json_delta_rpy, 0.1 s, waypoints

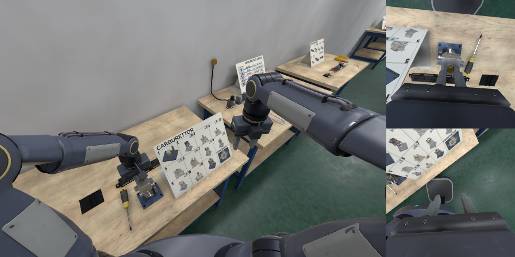R 384 -205 367, 0 0 -100, 6 -100 0, 50. L 379 198 180, 0 0 -100, -54 84 0, 17. Base. Camera 55 -5 772, 72 -4 -69, -6 -100 0

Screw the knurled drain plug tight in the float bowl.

{"right": {"position": {"x": 0.0, "y": 0.2, "z": 0.0}, "rotation": {"roll": 0.2, "pitch": -0.2, "yaw": 0.4}}, "left": {"position": {"x": 0.0, "y": -0.4, "z": -0.2}, "rotation": {"roll": 0.0, "pitch": 0.0, "yaw": -8.3}, "grip": 0.10}, "base": {"forward": 0.0, "left": 0.1, "turn_left": 0.0}}
